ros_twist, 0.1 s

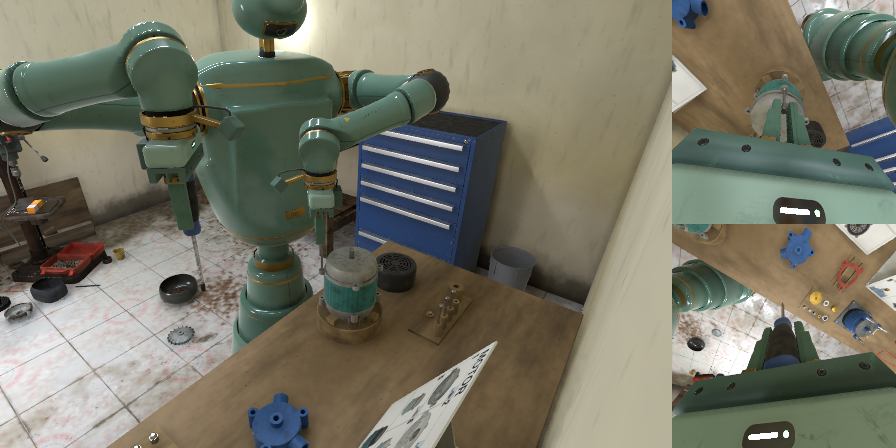R 425 -332 413, 0 0 -100, 87 -49 0, 29. L 349 -52 252, 0 0 -100, -88 47 0, 10. Base. Camera 971 -456 676, -72 52 -47, 58 82 1

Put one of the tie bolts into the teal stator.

right_twist: {linear: {x: 0.000, y: 0.000, z: 0.000}, angular: {x: 0.00, y: 0.00, z: 0.00}}
right_gripper: {position: 0.019}
left_twist: {linear: {x: -0.002, y: 0.006, z: -0.117}, angular: {x: -0.04, y: -0.04, z: 0.00}}
left_gripper: {position: 0.000}
cmd_vel: {linear: {x: 0.000, y: 0.000}, angular: {z: 0.00}}
